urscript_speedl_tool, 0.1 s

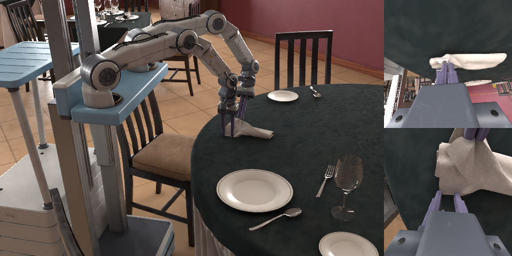R 125 826 1640, 0 100 -1, 93 0 -37, 27. L 188 792 1735, -24 74 -63, 92 -2 -38, 2. Camera 839, -2 44 90, 100 4 0

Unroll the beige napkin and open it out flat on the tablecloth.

speedl(in_tool([0.000, 0.000, 0.000, 0.00, 0.00, 0.00]), a=5) # right
rq_move(169) # right
speedl(in_tool([0.000, 0.000, 0.000, 0.00, 0.00, 0.00]), a=5) # left
rq_move(245) # left
